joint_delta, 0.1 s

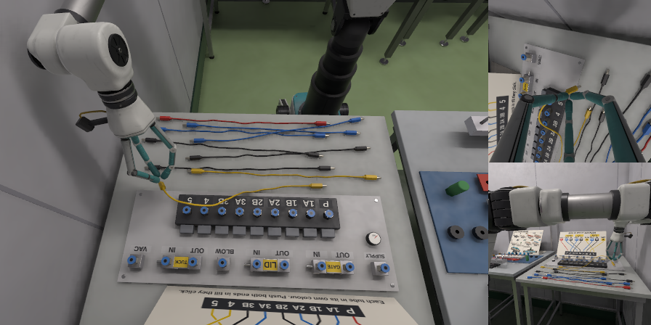R joints 97 92 -94 85 -84 69 11, 519 -580 91, 33 7 -94, -90 33 -29, 5, tips 0 -9 198, 6 4 198, -10 4 199. Torso joints 306. Base. Camera 762 -381 654, -43 0 -90, 3 100 -1

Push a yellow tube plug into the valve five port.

R487519487509562435512506t500496501i505502501m499502501 B500500500
